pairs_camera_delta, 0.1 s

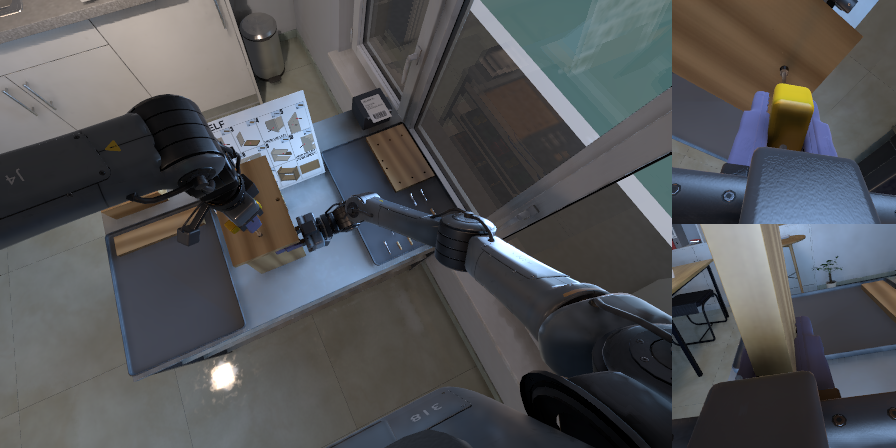R -161 59 794, -92 37 -14, -39 -87 31, 20. L -179 -8 586, 1 34 94, 74 63 -23, 26. Base. Camera 965, 0 -33 -94

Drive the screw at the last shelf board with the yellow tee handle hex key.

R: position x=+0 y=+0 z=+0 rotation rx=+0.1 ry=+0.2 rz=-0.7 grip=-20 | L: position x=+0 y=+2 z=+5 rotation rx=+0.5 ry=+4.1 rz=+13.4 grip=-26 | base forward=+0 left=+0 turn_left=+0.0
